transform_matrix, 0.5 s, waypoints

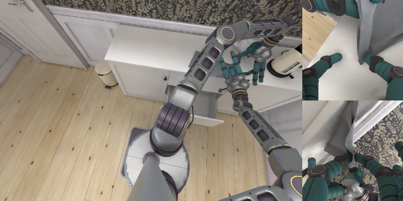R 466 745 962, 2 98 -20, -74 15 66, 0, tips 0 -13 233, 37 124 232, 0 14 235, -37 135 229. L 570 811 893, -7 -14 -99, -63 78 -6, 59, tips 0 45 232, 37 -162 209, 0 -42 235, -37 -163 208. Camera -36 63 1734, -8 36 -93, 98 19 0
right matrix: -0.672 -0.740 0.018 0.466 -0.134 0.145 0.980 0.745 -0.728 0.656 -0.197 0.962; gripper: 0.000; thumb: 0.000 -0.013 0.233; index: 0.037 0.124 0.232; middle: 0.000 0.014 0.235; ring: -0.037 0.135 0.229
left matrix: -0.776 -0.627 -0.074 0.570 -0.614 0.777 -0.142 0.811 0.147 -0.065 -0.987 0.893; gripper: 0.059; thumb: 0.000 0.045 0.232; index: 0.037 -0.162 0.209; middle: 0.000 -0.042 0.235; ring: -0.037 -0.163 0.208

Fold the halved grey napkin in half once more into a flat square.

right matrix: -0.668 -0.744 0.024 0.464 -0.130 0.148 0.980 0.746 -0.733 0.651 -0.196 0.963; thumb: 0.000 0.010 0.222; middle: 0.000 -0.021 0.218; ring: -0.037 0.142 0.224
left matrix: -0.776 -0.626 -0.072 0.569 -0.613 0.777 -0.146 0.812 0.148 -0.069 -0.987 0.891; gripper: 0.053; thumb: 0.000 0.041 0.232; index: 0.037 -0.165 0.206; middle: 0.000 -0.038 0.235; ring: -0.037 -0.164 0.207
